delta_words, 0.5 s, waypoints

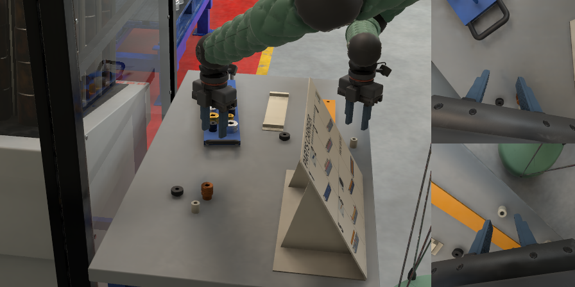R 387 863 1733, 1 100 0, 72 0 -70, 40. L 2 819 1603, 0 100 1, 71 0 -70, 49. Base. Camera 939, 0 47 88, 100 -1 0

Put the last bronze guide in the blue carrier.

R right 0 L left 15 down 15 near 120 tipaway 0 B500500500
